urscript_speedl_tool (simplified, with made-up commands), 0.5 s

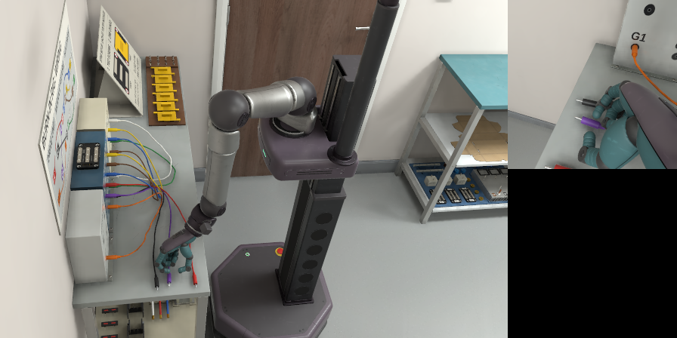R -95 1273 885, 7 87 -49, -99 0 -13, 11, tips 18 29 107, 18 65 108, 7 44 74, -10 40 66, -22 40 59. Base. Camera 1295, 7 68 73, 99 -11 0

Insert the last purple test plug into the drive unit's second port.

speedl(in_tool([-0.029, 0.029, 0.048, -0.02, 0.00, 0.03]), a=5)
rq_move(255)
set_thumb([0.000, 0.022, -0.007])
set_index([0.002, -0.020, -0.008])
set_middle([0.000, 0.001, -0.005])
set_ring([0.000, 0.000, -0.005])
set_little([0.000, 0.000, 0.000])
set_base([0.000, 0.000, 0.000])
